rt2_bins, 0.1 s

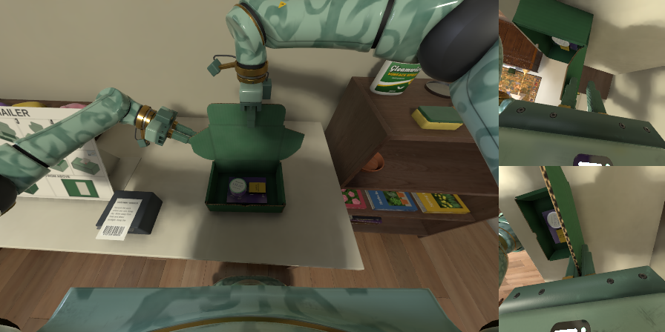R 524 -4 1014, -3 -1 -100, 100 -3 -3, 3. L 526 170 947, -7 -86 -50, 100 -4 -8, 20. Base. Head 0 54. Camera 157 1 1317, 58 0 -81, 0 -100 0

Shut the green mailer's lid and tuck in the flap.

0 128 128 128 128 128 128 255 126 121 128 128 128 128 173 128 128 128 128 128
